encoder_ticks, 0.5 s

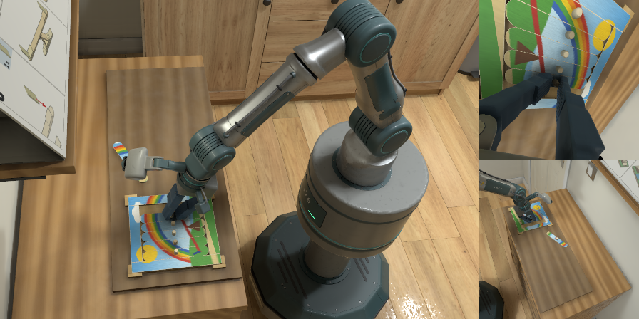R joints -8 22 109 -13 30 118, 613 55 36, 35 -6 -94, 92 -17 35, 14. Torso joints 45. Camera 800 729 1143, -29 -55 -78, -94 34 10
1956,2297,3283,1905,2393,3393,14,45

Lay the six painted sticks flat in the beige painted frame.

1956,2289,3276,1910,2408,3387,14,45
